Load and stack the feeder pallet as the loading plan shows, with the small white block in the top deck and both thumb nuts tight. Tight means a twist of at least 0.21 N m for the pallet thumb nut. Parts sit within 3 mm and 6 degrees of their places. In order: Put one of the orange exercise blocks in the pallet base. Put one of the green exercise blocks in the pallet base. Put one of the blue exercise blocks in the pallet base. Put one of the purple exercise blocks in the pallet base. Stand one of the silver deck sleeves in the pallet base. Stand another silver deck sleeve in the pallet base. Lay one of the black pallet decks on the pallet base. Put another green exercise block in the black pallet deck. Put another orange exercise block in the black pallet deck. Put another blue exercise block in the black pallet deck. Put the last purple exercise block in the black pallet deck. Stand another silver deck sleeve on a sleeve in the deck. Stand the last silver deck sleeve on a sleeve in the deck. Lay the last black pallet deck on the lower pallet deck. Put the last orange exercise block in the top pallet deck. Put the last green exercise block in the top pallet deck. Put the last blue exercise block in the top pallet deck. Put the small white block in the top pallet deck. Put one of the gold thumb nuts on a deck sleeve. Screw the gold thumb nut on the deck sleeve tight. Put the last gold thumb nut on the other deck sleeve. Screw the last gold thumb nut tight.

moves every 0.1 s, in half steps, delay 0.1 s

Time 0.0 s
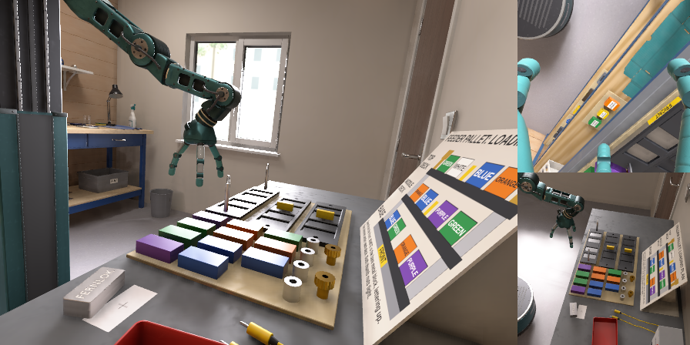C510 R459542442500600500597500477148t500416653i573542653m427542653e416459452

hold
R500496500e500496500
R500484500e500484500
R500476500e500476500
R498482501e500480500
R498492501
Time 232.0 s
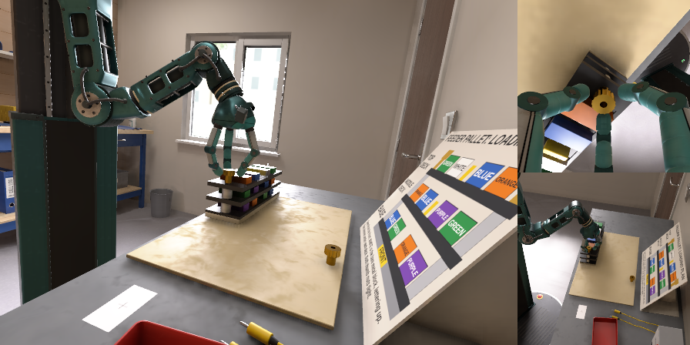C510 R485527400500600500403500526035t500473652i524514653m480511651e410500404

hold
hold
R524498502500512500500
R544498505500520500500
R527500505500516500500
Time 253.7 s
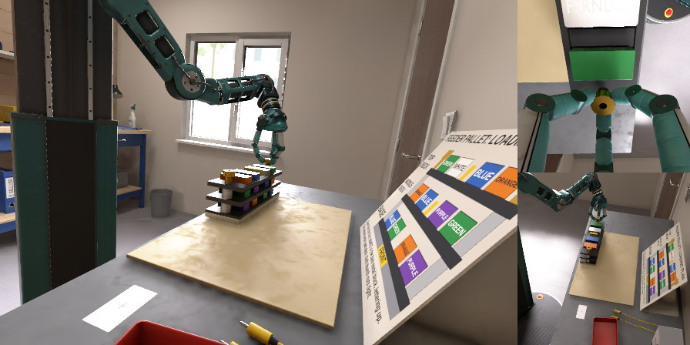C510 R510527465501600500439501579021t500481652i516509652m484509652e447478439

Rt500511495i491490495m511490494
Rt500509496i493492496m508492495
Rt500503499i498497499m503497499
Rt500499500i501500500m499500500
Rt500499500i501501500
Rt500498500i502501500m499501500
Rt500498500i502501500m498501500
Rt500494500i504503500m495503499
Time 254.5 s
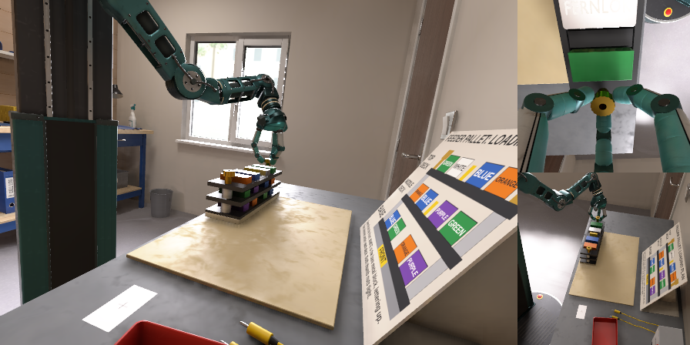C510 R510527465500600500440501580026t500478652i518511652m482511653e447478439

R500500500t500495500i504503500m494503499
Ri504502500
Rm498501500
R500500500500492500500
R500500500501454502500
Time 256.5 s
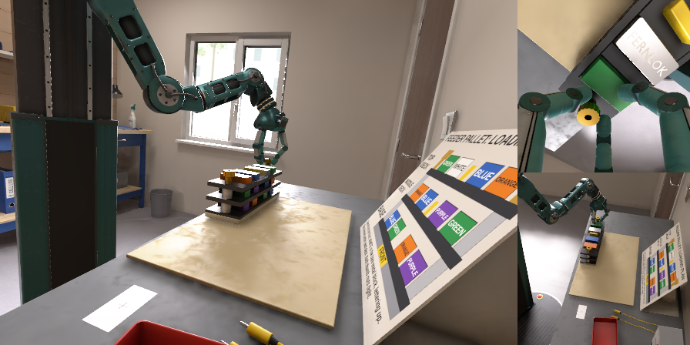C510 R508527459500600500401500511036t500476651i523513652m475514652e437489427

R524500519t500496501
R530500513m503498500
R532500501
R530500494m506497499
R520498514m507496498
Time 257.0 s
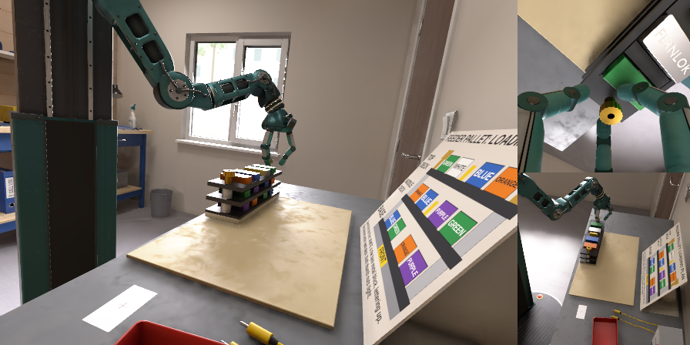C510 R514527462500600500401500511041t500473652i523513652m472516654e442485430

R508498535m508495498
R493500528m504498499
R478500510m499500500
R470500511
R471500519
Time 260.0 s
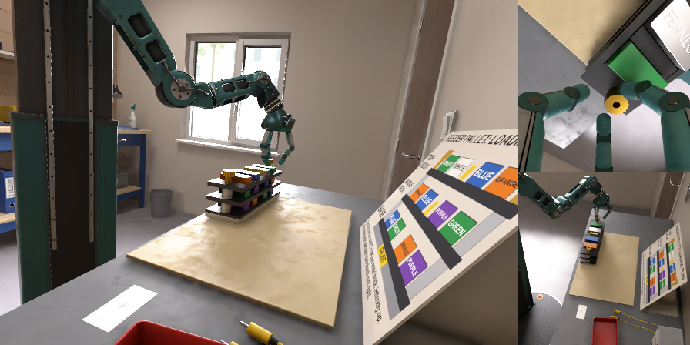C510 R513527467500600500401500512040t500473653i527516654m477513652e443484432

R489500529i495497498
R477500512i493496498
R463500492
R477500478
R502498476i501500500
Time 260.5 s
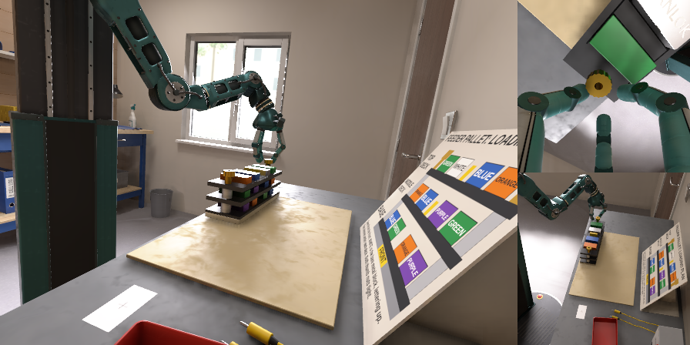C510 R506527469500600500401500511037t500472653i522513652m477513652e438486432

R506500468
R498502465
R485502469t500504498
R481500475t500505498
R501500472t500507497
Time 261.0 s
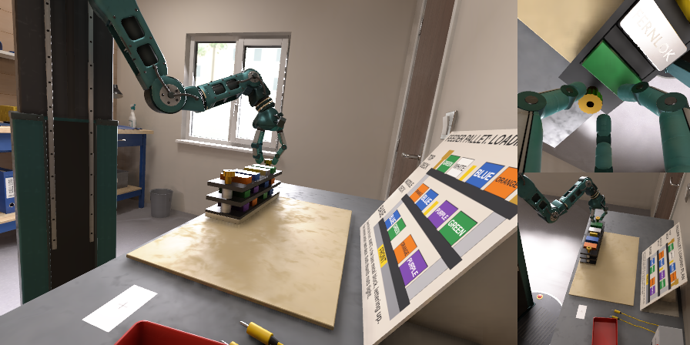C510 R506527463500600500401500511040t500468654i523513652m477513652e437488429

R524500472
R527500492t500503499
R520500514t500499501
R524500521t500498501
R531500515t500498501
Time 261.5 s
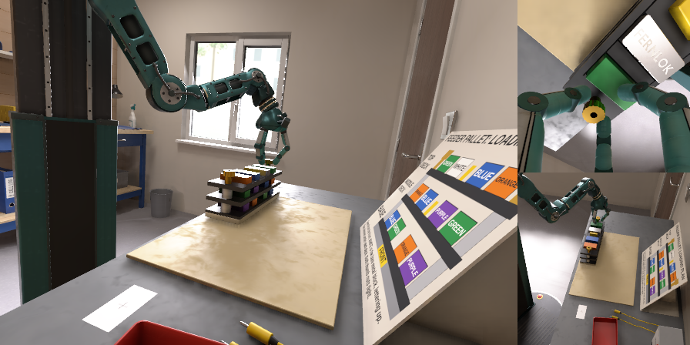C510 R509527461499600500401499511039t500474652i523513652m474515653e439488428

R534500501m504498499
R527500493499500498500m505497499
R495498504499490498500m507496498
R468498518500480500500
R467500516500484500500m507496498
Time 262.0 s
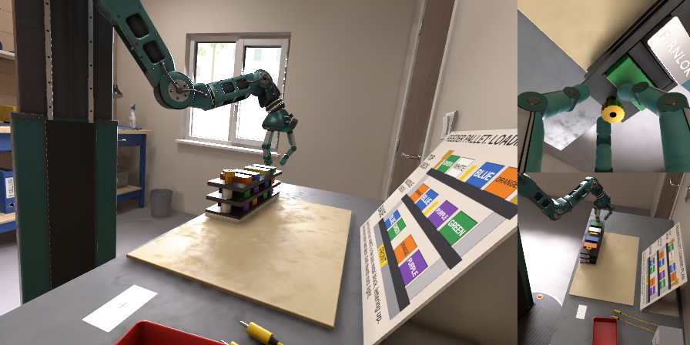C510 R513527463500600500400500506039t500473652i523513652m475515653e442485430

R486500507
Rm499500500
Rm497502501
hold
hold
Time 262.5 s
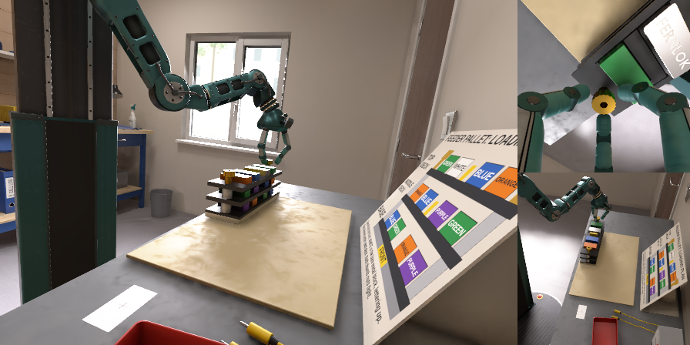C510 R510527465500600500400500501037t500473652i523513652m478513652e439487429

R524498508500512500500
R542498517500520500500
R523500511500516500500
R493500505
R477500508i495497499
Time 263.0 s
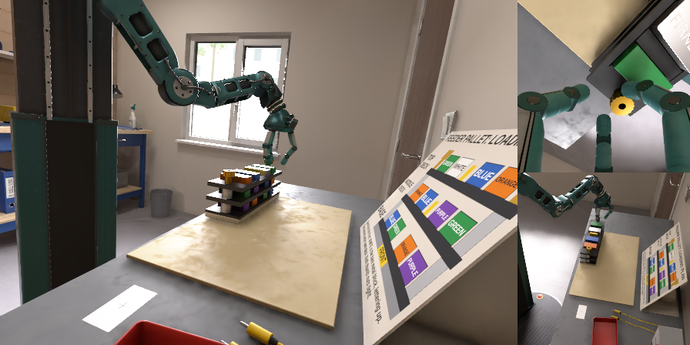C510 R515527466500600500401500512041t500473652i527516653m477514652e444483433

R472500516i495497499
R480500526i494497499
R487500530i493496498
R478500514i492495498
R463500492i491495497
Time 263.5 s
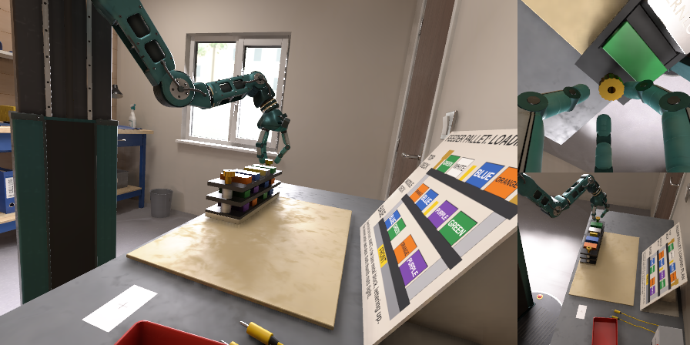C510 R510527470500600500401500512040t500473652i527516654m476514652e441484434

R477500478i496497498
R500498477i501501500
R506500468i503502501
R498502465t500503499
R485502469t500504499i502501501
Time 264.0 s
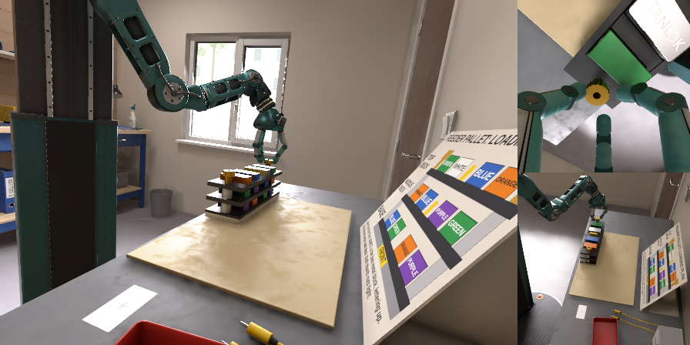C510 R507527466500600500401500511039t500469653i522513652m476514652e438487431

R479500476t500506499
R499500475t500507498
R525500474t500507498
R529500492t500502499
R522500513t500498500
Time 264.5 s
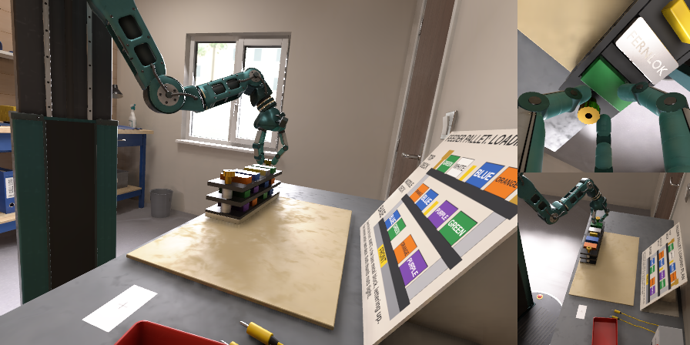C510 R508527459500600500401500512037t500475652i523513652m475514653e437489427

R524500521t500498501
R531500515t500498501m504498499
R532500501
R528500494m506497498
R519498512m507496498
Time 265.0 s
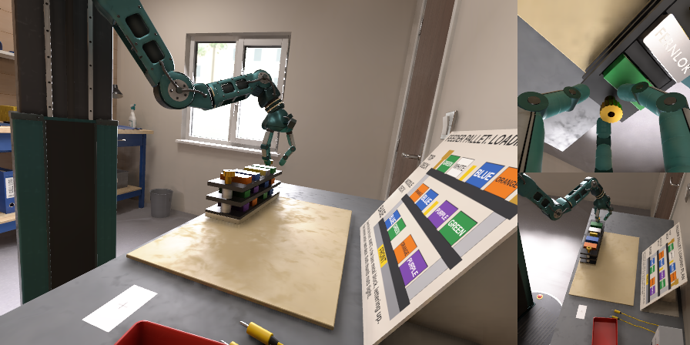C510 R514527462500600500401500512041t500473653i523513652m472516654e442485430

R509498533
R493498528
R479500512m499500500
R470502511m498501501
R471500519
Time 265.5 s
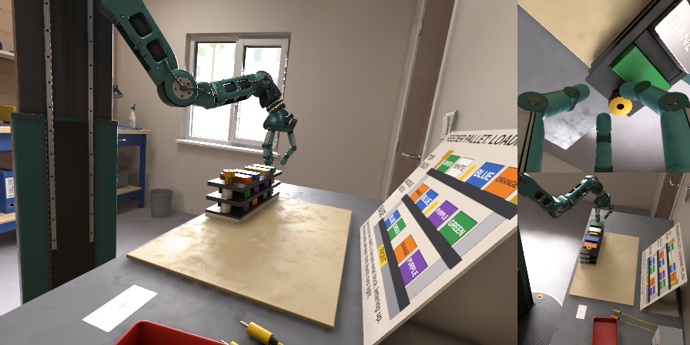C510 R514527466500600500401500512038t500473653i526515653m478512652e444483432

R480500528
R489500529i495497498
R477500512i494496498
R465500491i492496498
R479500478i496498499
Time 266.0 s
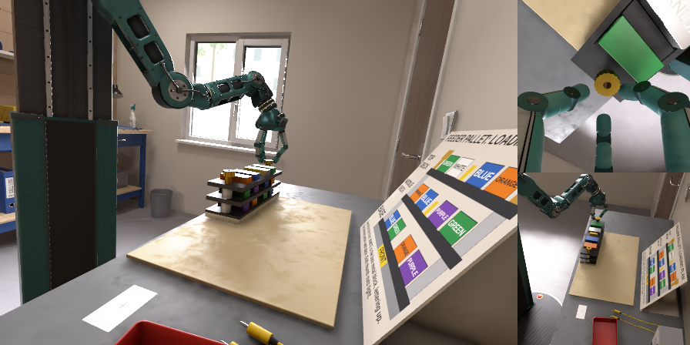C510 R508527470500600500401500512038t500473653i524514652m477513653e440485434

R500500475i501500500
R504502469t500502499
R497500467t500504499
R485500469t500505498
R481500475t500506498
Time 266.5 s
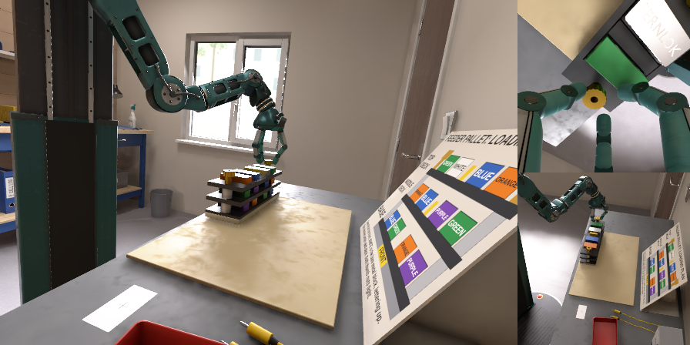C510 R507527464500600500401500512040t500469654i523513652m477513653e437488430

R501502472t500507498
R525500474t500508498
R527500492t500503499
R520500514t500499500
R524500521t500497501
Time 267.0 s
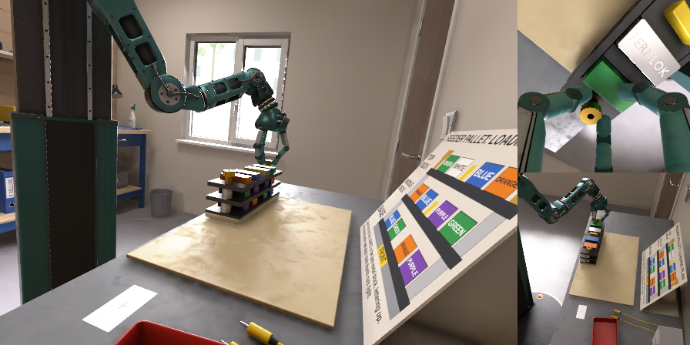C510 R509527459499600500401499511037t500476651i523514652m475515653e438488427

R533500514m502499499
R534500501m504498498
R530500494m505497498
R519498512m507496498
R508498535m507496498
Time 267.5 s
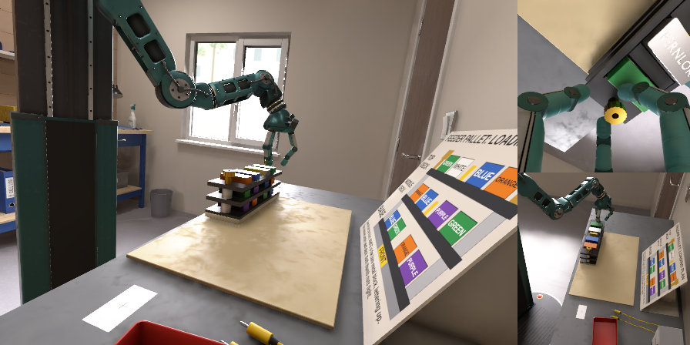C510 R516527462500600500401500512040t500473652i523514652m473516653e443485430

R492498531m503498499
R479500512m499500500
R472500510m498501501
R473500518
R480500528i496498499
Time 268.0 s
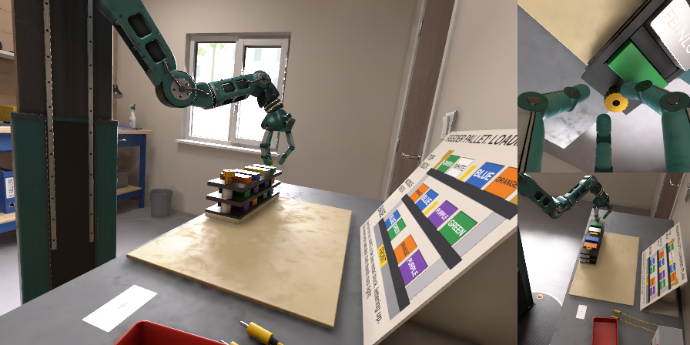C510 R513527467500600500401500512040t500473652i527516653m477513652e443484432

R489500527i494497499
R477500512i493496499
R463500492i492495498
R477500478i496498499
R502500476i501500500
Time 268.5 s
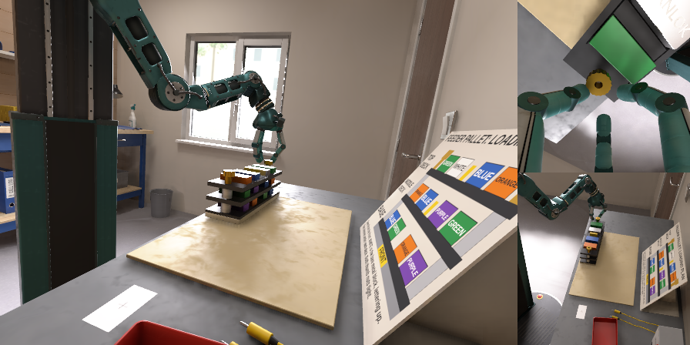C510 R506527469501600500401501512038t500471653i522513652m477514653e438486432

R506502468
R498502465t500503499
R485502469t500504499
R478500474t500506498
R501500474t500507498
